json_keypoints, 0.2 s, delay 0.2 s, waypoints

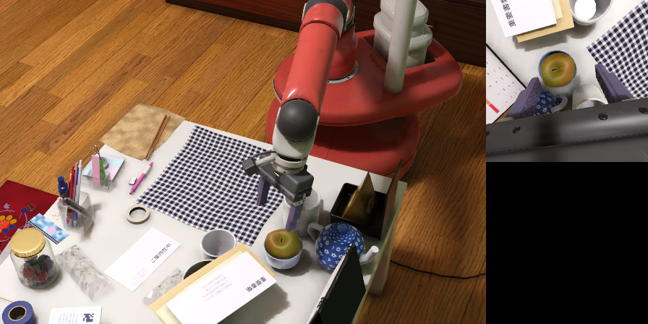R 470 581 132, 21 6 -98, 31 -95 0, 79. Camera 847 1452 1188, -24 -68 -69, -93 36 -2
{"arm": {"points": [445.3, 572.9, 249.4, 454.7, 627.7, 132.1, 485.6, 533.6, 132.5]}}

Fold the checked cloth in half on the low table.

{"arm": {"points": [513.5, 513.9, 225.9, 496.3, 557.6, 105.6, 548.7, 478.3, 106.9]}}
